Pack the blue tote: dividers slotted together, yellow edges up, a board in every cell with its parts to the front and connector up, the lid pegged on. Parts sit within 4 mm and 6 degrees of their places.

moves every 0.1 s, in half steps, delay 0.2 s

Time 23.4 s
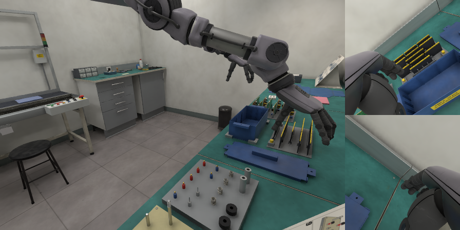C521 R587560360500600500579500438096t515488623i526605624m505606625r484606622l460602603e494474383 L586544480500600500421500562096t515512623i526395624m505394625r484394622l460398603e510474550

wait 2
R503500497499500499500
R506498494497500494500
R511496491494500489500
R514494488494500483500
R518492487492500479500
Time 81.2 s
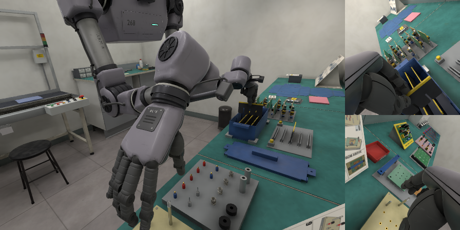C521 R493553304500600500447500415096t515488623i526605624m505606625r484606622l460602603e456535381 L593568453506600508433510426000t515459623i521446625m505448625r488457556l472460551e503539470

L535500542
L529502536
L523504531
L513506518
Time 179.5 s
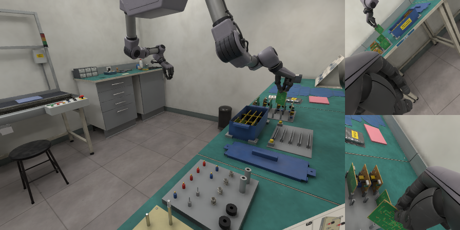C521 R646562480506600500599494512000t515541623i521552626m505551624r488543556l472541551e556502428 L488557614510599497431509572008t515465624i521442625m505442625r489460566l473462559e431499567

R480500483500464500500
R480500483500464500500
R478502482500464500500
R480498483503464500500
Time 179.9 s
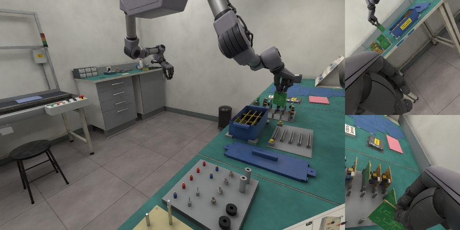C521 R642562477506600502593493536000t515541623i521552626m505551624r488543556l472541551e555497417 L489557614510599497431509572008t515465624i521442625m505442625r489460566l473462559e431499567

R480498483503464500500
R478498482500464500500
R478500482500464500500i498478489
R478500482500464500500
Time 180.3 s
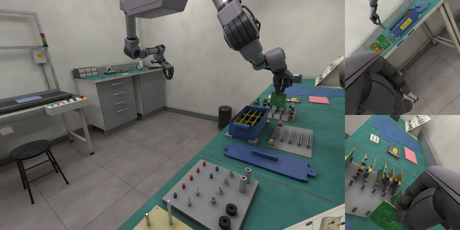C521 R637562474506600504581493559000t515541623i521552626m505551624r488543556l472541551e557491407 L488557614510599497431509572008t515465624i521442625m505442625r489460566l473462559e431499567

R480500483501464501500
R481500485501464501500
R481502482500464500500
R481502482500464500500
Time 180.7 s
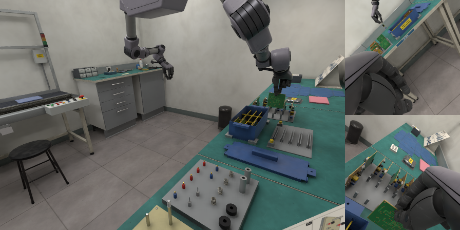C521 R633563470505600506563493577000t515541623i521551626m505551624r488543556l472541551e561483400 L488557614510599497431509572008t515465624i521442625m505442625r489460566l473462559e431499567

R480502483499464501500
R480500483499464501500
R478500485501464501500
R480500483501462501500
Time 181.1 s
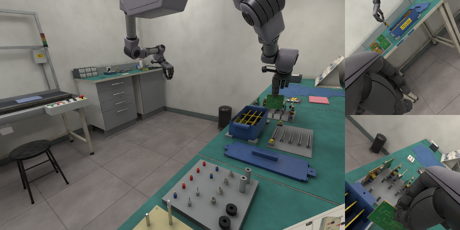C521 R629563467503600506541493591000t515541623i521551626m505551624r488543556l472541551e567475395 L489557614510599497431509572008t515465624i521442625m505442625r489460566l473462559e431499567

R480500483500462500500
R480500483499464501500
R480500483500464503500
R481500485500462503500
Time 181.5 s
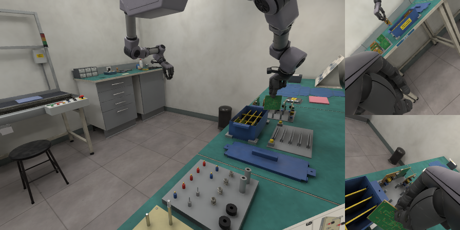C521 R625563464502600507517492598000t515541623i521551626m505551624r488543556l472541551e574467393 L489557614510599497431509572008t515465624i521442625m505442625r489460566l473462559e431499567

R481500485501464501500
R478500485501462501500
R480500483500462500500
R481500485500462500500
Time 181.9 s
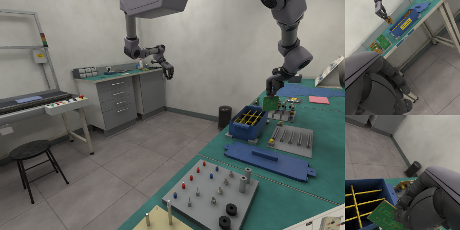C521 R620563460500600508491492599000t515541623i521551626m505551624r488543556l472541551e578464394 L488557614510599498431509572008t515465624i521442625m505442625r489460566l473462559e431499567

R480504483499464501500
R477504484499464501500
R480502483500464500500
R480500483501464501500
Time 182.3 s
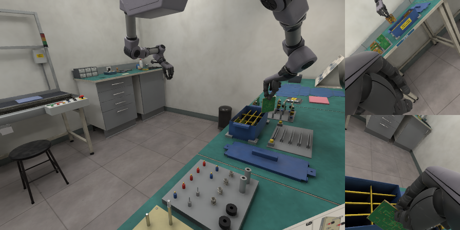C521 R616564457498600508465492593000t515541623i521551626m505551624r488543556l472541551e579465396 L488557614510599498431509572008t515465624i521442625m505442625r489460566l473462559e431499567

R483502483501466501500
R481502482499464501500t507532483m500487493
R480502483500464500500
R480500486500464500500
